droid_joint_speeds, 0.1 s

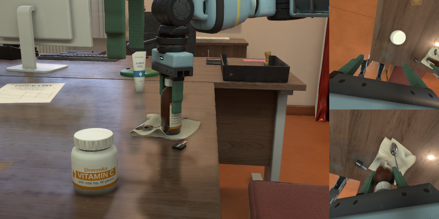R joints 121 76 -92 112 87 -86 5, 457 -408 69, 1 -1 -100, 54 -84 1, 46. L joints 138 0 -84 78 -77 98 -100, 482 -73 236, 0 0 -100, 0 -100 0, 110. Torso joints 303. Camera 378 409 283, 11 -96 -26, -99 -11 1

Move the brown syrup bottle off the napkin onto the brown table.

[0.01, 0.00, 0.01, 0.00, 0.01, -0.01, 0.00, 0.67, 0.00, 0.00, 0.00, 0.00, 0.00, 0.00, 0.00, 0.00, 0.000]
